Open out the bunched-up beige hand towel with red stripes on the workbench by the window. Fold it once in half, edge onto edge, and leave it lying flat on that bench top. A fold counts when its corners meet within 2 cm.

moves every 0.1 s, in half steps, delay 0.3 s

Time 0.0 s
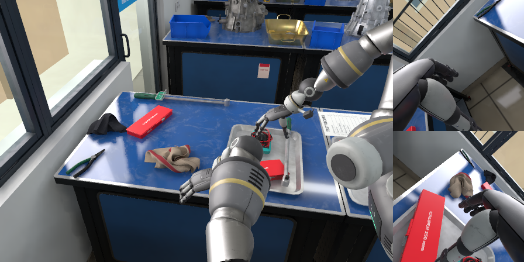C536 R567664474500600500402500518081t513490603i518589604m503590605r489590602l476588586e642564454 L506658395500600500598500482081t513510603i518411604m503410605r489410602l476412586e517621312

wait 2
Ri501500500r500491501l500498501
Rm501500500r500464495l502480506
Ri502500500m502500500r502446473l505455497
Rr502456456l506448473
Rl504466460
L500500500
Rl500500488
Rr500500498l501500498
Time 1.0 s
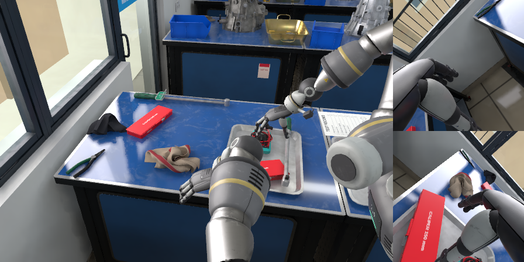C536 R567664474500600500402500518081t513490603i520589604m505590605r491534569l482535574e642564454 L506658395500600500598500482081t513510603i518411604m503410605r489410602l476412586e517621312

Rr500500498l501500498
R496498503
R492498507501500503500r500500498
R489498514502498505500l500500499
R483494521505498509500
R481492526505498512500r500501499
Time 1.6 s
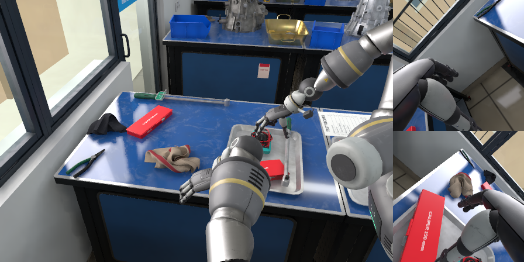C536 R566663474500600500402500518081t513489603i520589604m505590605r491533558l483532551e642565455 L506658395500600500598500482081t513510603i518411604m503410605r489410602l476412586e517621312

R476490531505498513500
R472490535506498514500
R468488542508498515500e502526523
R466486548509498518500e505530527
R463486553509500518500e508538530
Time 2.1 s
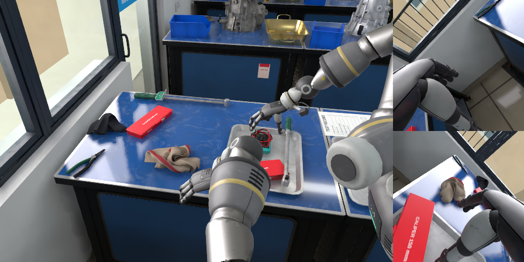C536 R561661481490599504402489516081t513489603i520589604m505590605r492534556l482532550e645571460 L506658395500600500598500482081t513510603i518411604m503410605r489410602l476412586e517621312

R463486558511502519500e507544532
R461486561513502520500e507548532
R461484566515502520500
R461484570515504520500
R461488575515506520500e494558535
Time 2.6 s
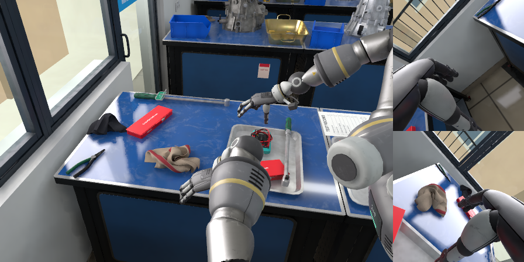C536 R550658496473596513405472514081t513489603i520589604m505590605r492534556l482532550e646582468 L506658395500600500598500482081t513510603i518411604m503410605r489410602l476412586e517621312

R463490576514508518500e494564535
R465494576514512516500e489566532
R463498586515514514500e483572534
R463508591514516511500e476580535
R471514584512518508500e475576528
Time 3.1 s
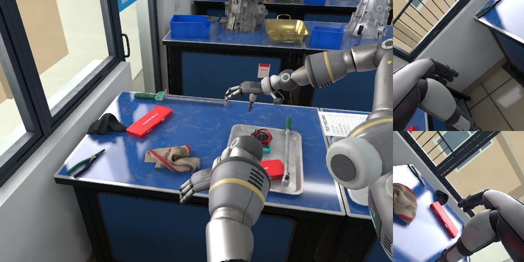C536 R540654515458587525412454514081t513489603i520589604m505590605r492534556l482532550e645597477 L506658395500600500598500482081t513510603i518411604m503410605r489410602l476412586e517621312

R476522577509518504500e468574525
R474532572504520500500e461570521
R475546566498522495500e456568517
R475554552493520488500e450560516
R473550533488516483500e446546510
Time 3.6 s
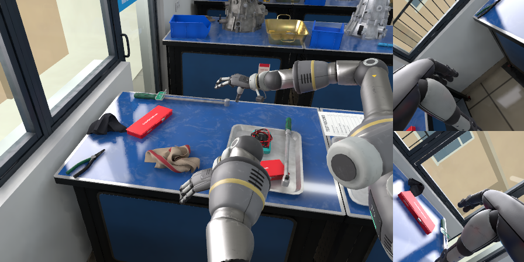C536 R531657538457581541419445523081t513489603i520589604m505590605r492534556l482532550e636617485 L506658395500600500598500482081t513510603i518411604m503410605r489410602l476412586e517621312

R472544517487510480500e447536508
R469536505488504479500e444524506
R461528494488498479500e441512502
R452512485488494479500e437504501
R451498478487490480500e439496497
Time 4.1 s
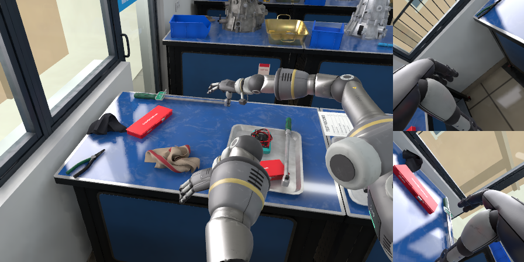C536 R524671548474589538417460539081t513489603i520589604m505590605r492534556l482532550e622629487 L507658395500600500598500482081t513510603i518411604m503410605r489410602l476412586e517621312

R453488473489484481500e439486497
R450478467490480484500e441478494
R447470459488476488500e442474492
R448468450487474489500e448472488
R452470448488474492500e455470487
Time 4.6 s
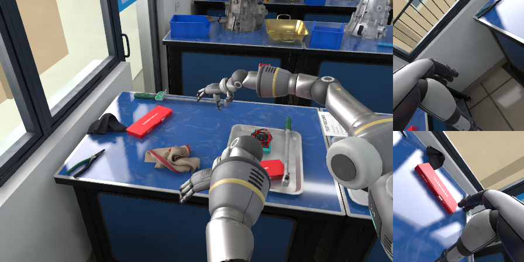C536 R512672542489596526408480533081t513489603i520589604m505590605r492534556l482532550e605627486 L506658395500600500598500482081t513510603i518411604m503410605r489410602l476412586e517621312

R455474447488476497500e461474488
R460476449489478499500e469478487
R465482452490480502500e470482492
R470484457490482502500e476482490
R475486461490484502500e476486490
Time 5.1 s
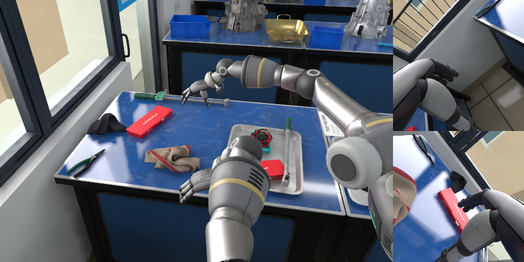C536 R499664528491599513401490512081t513489603i520589604m505590605r492534556l482532550e593620483 L506658395500600500598500482081t513510603i518411604m503410605r489410602l476412586e517621312

R475486465492486503500e480488490
R479490470495490502500e484490492
R481490475495490502500e486492491
R487492480495492502500e490492493
R492494485496494503500e495494497
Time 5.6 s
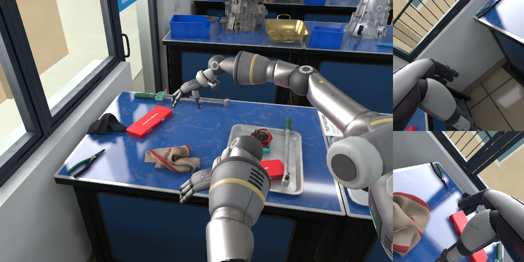C536 R491660517488599503401488497081t513489603i520589604m505590605r492534556l482532550e587616481 L506658395500600500598500482081t513510603i518411604m503410605r489410602l476412586e517621312

R492494489e496496498
R495498496499498502500e496498498
R499500497
hold
hold
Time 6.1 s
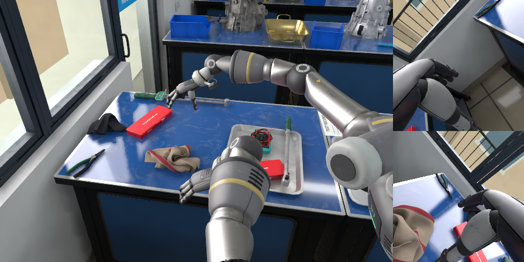C536 R488658512486599499401486492081t513489603i520589604m505590605r492534556l482532550e585614480 L506658395500600500598500482081t513510603i518411604m503410605r489410602l476412586e517621312

R499502502 L500502500
R497518501499500497500e499532506 L497514501e491540505
R496540500e500568518 L497534501499500497500e479588512
R495560502500500496500e506590525 L495554502498500495500e471618519
R495560502499500497500e506594525 L493558501e472624522
